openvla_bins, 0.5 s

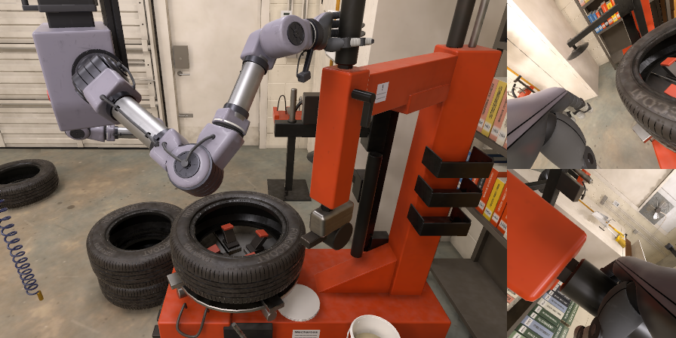R 253 -300 784, 100 -1 3, -3 -45 89, 46, tips 15 16 124, 23 77 125, 5 77 125, -14 78 122, -34 77 108. L -343 -31 1664, -1 89 46, -91 19 -38, 96, tips 15 12 123, 26 -105 124, 5 -106 125, -16 -106 122, -40 -102 103. Base. Camera 1732, 1 -89 -46

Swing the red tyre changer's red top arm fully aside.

194 161 66 127 166 147 140 129 124 128 128 132 128 128 131 128 128 131 128 128 128 129 128 128 128 128 128 128 255 128 128 128 128 128 128 128 128 128 128 128 128 128 128 128 128 128 128
